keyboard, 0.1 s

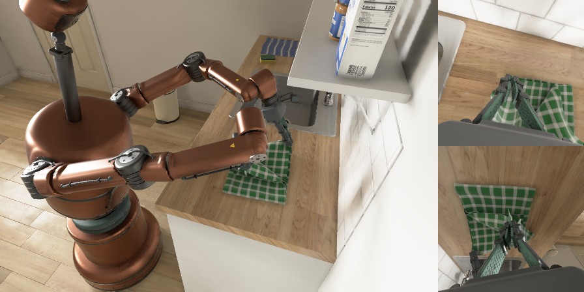R 90 703 681, 4 94 35, -100 6 -5, 2. L 268 720 825, 45 88 -18, -38 0 -93, 6. Camera 1721, -1 67 74, 100 1 0

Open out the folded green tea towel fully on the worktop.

R> a3 r10 s14 k2 q4 l3 x2 L> f2 w2
